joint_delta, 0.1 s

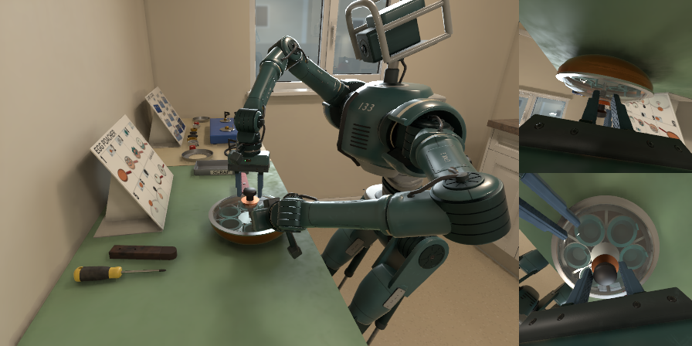R joints 127 -9 -134 85 -37 56 165, 437 49 115, 0 0 -100, 96 -26 0, 48. L joints 90 69 -113 116 -39 29 -74, 413 144 82, 17 -83 -53, 98 21 0, 22. Torso joints 380. Base. Camera 522 859 514, -13 -91 -38, -99 14 0

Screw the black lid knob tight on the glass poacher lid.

R477519530497453521347500 L500497496499495498503499 B500500500
